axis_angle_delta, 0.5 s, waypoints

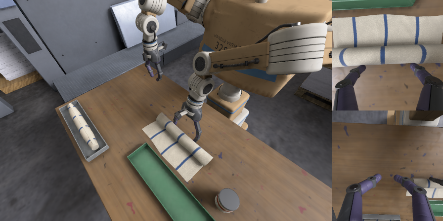R 359 -232 142, 0 0 -100, 0 100 0, 28, tips 0 -23 146, 0 22 146. L 418 35 31, 26 0 -97, 0 -100 0, 104, tips 0 61 146, 0 -60 147. Base. Camera 684 265 596, -38 -51 -77, -75 66 -6

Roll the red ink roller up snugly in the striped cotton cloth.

right gripper: 2.8; thumb: 0.0 0.0 -0.1; index: 0.0 0.1 0.0
left position: 2.2 0.0 1.3; rotation: 0.02 -1.00 0.02 1.7; gripper: 10.4; thumb: 0.0 0.1 0.0; index: 0.0 0.0 0.0
base: 0.0 0.0 0.0
